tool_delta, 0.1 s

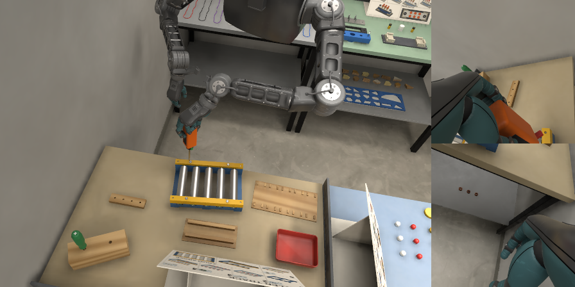R -92 1127 1165, 21 90 37, -45 43 -78, 23, tips 15 20 124, 15 73 126, 6 43 74, -10 40 66. L -41 957 829, -2 100 -4, 87 4 50, 36, tips 16 -19 125, 24 -70 125, 7 -70 126, -10 -43 56. Base. Camera 1211, 5 78 63, 100 -6 0

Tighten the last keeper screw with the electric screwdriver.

R500499500500500500501t500500500i500500500m500500500r500500500 L499503507499500500485t503461486i498519494m499519492r500500500 B500500500
